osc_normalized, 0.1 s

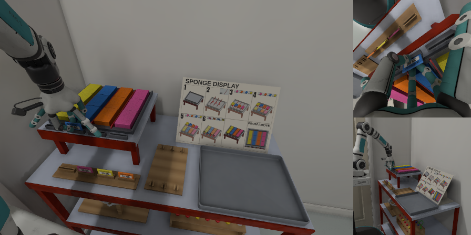R 426 293 196, 9 2 -100, 98 15 9, 18, tips 0 -17 147, 113 -36 129, 10 14 146, -10 14 147, -112 -37 130. Base. Camera 99 -156 596, 76 20 -62, 29 -96 5

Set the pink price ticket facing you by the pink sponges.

[0.003, 0.001, 0.019, 0.000, 0.000, 0.000, 0.76, 0.000, 0.000, 0.000, 0.000, 0.000, 0.000, 0.000, 0.000, 0.000, 0.000, 0.000, 0.000, 0.000, 0.000, 0.000, 0.000, 0.000, 0.000]
